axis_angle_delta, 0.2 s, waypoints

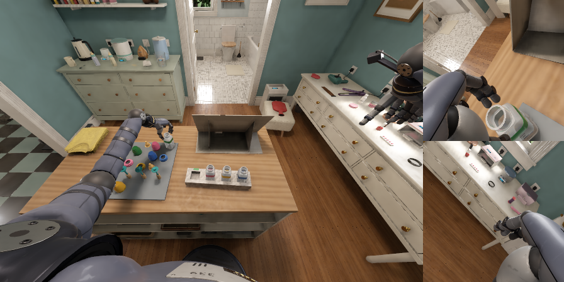R 604 -453 405, 0 0 -100, 43 -90 0, 96, tips 15 -12 123, 21 106 124, 4 106 125, -13 107 122, -28 104 102. L 646 394 119, 1 0 -100, -95 32 -1, 46, tips 15 -16 124, 24 -77 125, 6 -77 125, -10 -40 66, -21 -39 60. Base. Camera 128 16 705, 66 14 -74, 20 -98 0

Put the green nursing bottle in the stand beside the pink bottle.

right position: 0.0 0.0 0.0; thumb: 0.0 0.0 0.0
left position: 0.0 0.0 0.0; rotation: 0.02 -0.84 0.53 0.1; gripper: 4.2; thumb: 0.0 -0.4 0.0; index: 0.0 0.4 0.0; middle: 0.0 0.4 0.0; ring: 0.0 0.0 0.0; little: 0.0 0.0 0.0
base: 0.0 0.0 0.0
